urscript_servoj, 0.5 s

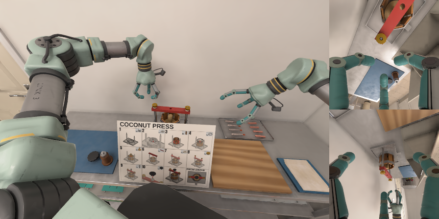R joints 89 23 -74 61 -101 98 38, 630 -65 284, 0 56 -83, -86 42 28, 130, tips 0 -73 147, 63 36 147, -63 36 147. L joints 118 47 -119 84 -102 102 -97, 544 348 278, 0 0 -100, -12 -99 0, 42, tips 0 30 132, 25 -15 132, -25 -15 133. Torso joints 446. Base. Head 26 40. Camera 105 37 641, 68 33 -65, 44 -90 0
servoj([1.5590, 0.4078, -1.2971, 1.0657, -1.7703, 1.7191, 0.6604]) # right
rq_move(22) # right
set_thumb([0.000, -0.073, 0.147]) # right
set_index([0.063, 0.036, 0.147]) # right
set_middle([-0.063, 0.036, 0.147]) # right
servoj([2.0542, 0.8233, -2.0707, 1.4596, -1.7889, 1.7794, -1.7003]) # left
rq_move(179) # left
set_thumb([0.000, 0.030, 0.132]) # left
set_index([0.025, -0.015, 0.132]) # left
set_middle([-0.025, -0.015, 0.133]) # left
set_torso([0.446])
set_base([0.000, 0.000, 0.0000])
set_head([0.4510, 0.6997])

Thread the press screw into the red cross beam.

servoj([1.5592, 0.4053, -1.2982, 1.0591, -1.7700, 1.7202, 0.6559]) # right
rq_move(23) # right
set_thumb([0.000, -0.073, 0.146]) # right
set_middle([-0.063, 0.037, 0.147]) # right
servoj([2.2790, 1.2101, -2.0928, 1.9570, -1.9504, 1.9848, -0.9147]) # left
set_thumb([0.000, 0.029, 0.132]) # left
set_index([0.025, -0.016, 0.132]) # left
set_base([0.000, 0.000, -0.0002])
